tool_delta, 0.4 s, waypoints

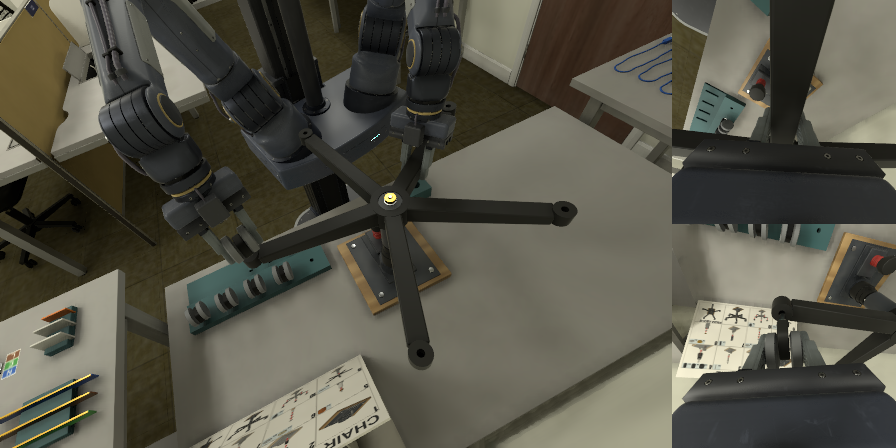R -231 401 264, 19 95 -24, 78 0 62, 43. L 80 484 467, -14 97 -21, 84 0 -55, 32. Base. Camera 1426, -15 80 58, 98 18 0

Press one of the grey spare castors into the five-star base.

R504500508500500500490 L500501499500500500468 B500500500
